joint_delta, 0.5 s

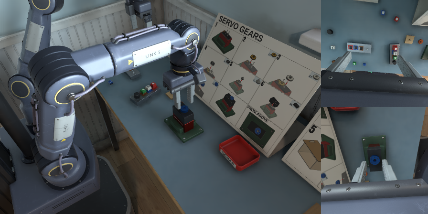R joints 4 16 6 82 -22 84 -84, 462 -292 121, 0 -1 -100, -100 1 0, 37. L joints -32 39 -2 48 -16 103 27, 512 47 208, 0 0 -100, 0 -100 0, 110. Torso joints 285. Base. Camera 128 -775 662, 33 64 -69, 85 -53 -8

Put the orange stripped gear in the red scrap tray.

R435568521433489530578500
